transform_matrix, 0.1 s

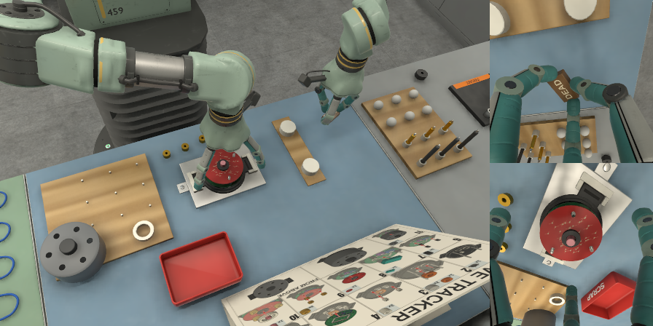R 489 71 79, 0 0 -100, 100 -1 0, 142, tips 0 -81 147, 70 41 147, -71 41 147. L 454 357 80, 0 0 -100, -94 -35 -1, 27, tips 0 7 146, 26 -12 148, -26 -11 148. Base. Camera 845 -93 721, -44 27 -86, 40 91 8
right matrix: 0.011 1.000 0.000 0.489 1.000 -0.011 0.005 0.071 0.005 -0.001 -1.000 0.079; gripper: 0.142; thumb: 0.000 -0.081 0.147; index: 0.070 0.041 0.147; middle: -0.071 0.041 0.147
left matrix: 0.351 -0.937 0.005 0.454 -0.937 -0.351 0.003 0.357 -0.001 -0.006 -1.000 0.080; gripper: 0.027; thumb: 0.000 0.007 0.146; index: 0.026 -0.012 0.148; middle: -0.026 -0.011 0.148
base: 0.000 0.000 0.000

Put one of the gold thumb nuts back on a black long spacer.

right matrix: 0.007 1.000 -0.001 0.477 1.000 -0.007 0.004 0.070 0.004 -0.001 -1.000 0.079; gripper: 0.123; thumb: 0.000 -0.067 0.147; index: 0.060 0.035 0.147; middle: -0.061 0.035 0.147
left matrix: 0.351 -0.936 0.005 0.454 -0.937 -0.351 0.003 0.356 -0.001 -0.005 -1.000 0.080; gripper: 0.011; thumb: 0.000 0.005 0.145; index: 0.005 -0.007 0.140; middle: -0.004 -0.007 0.140
